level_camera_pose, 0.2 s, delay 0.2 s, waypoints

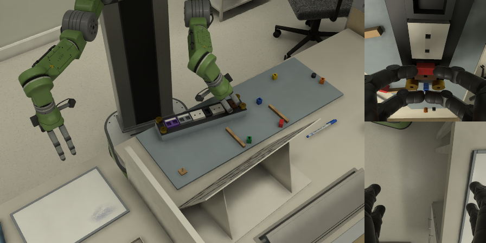R -421 1037 868, 0 100 0, 60 0 -80, 126, tips 18 -74 147, 18 74 147, -18 74 147, -18 -74 147. L 158 1065 1055, 44 88 17, -37 0 93, 19, tips 18 17 131, 18 -17 130, -18 -8 126, -18 7 126. Base. Camera 1129, -1 74 67, 100 2 0
R395759467500600500560500420126t500500500i500500500m500500500r500500500 L540766514544588517463500593019t500500500i500500500m500500500r500500500 B500500500

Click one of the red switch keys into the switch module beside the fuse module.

R395759467500600500561500421126 L540766514544588517463501593016
